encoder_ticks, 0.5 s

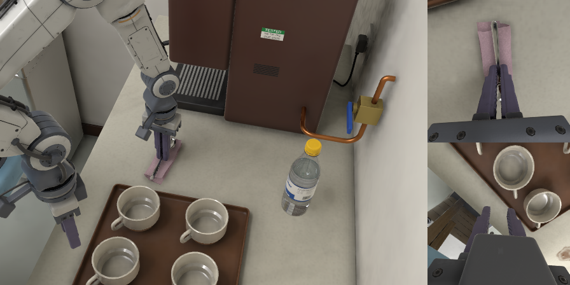R joints -52 20 120 0 39 9, 499 101 165, 0 0 -100, 68 -73 0, 28. L joints 40 44 116 0 20 42, 575 434 21, 0 0 -100, -99 14 0, 5. Torso joints 766. Camera 787 -284 893, -8 67 -74, 98 19 6
1453,2280,3416,2053,2495,2152,28,2505,2551,3370,2045,2272,2526,5,766

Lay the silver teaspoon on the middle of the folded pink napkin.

1453,2280,3417,2053,2495,2152,28,2503,2555,3368,2046,2269,2527,20,766
